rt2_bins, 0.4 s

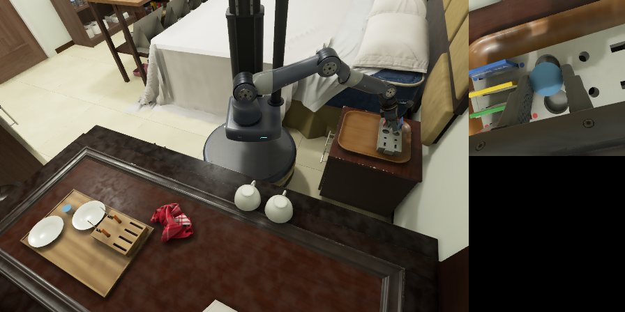R 57 755 88, 17 47 -87, 94 -34 0, 35. Base. Camera 1044 75 996, -65 -11 -75, -7 99 -8

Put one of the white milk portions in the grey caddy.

0 130 133 126 128 128 128 185 128 128 128
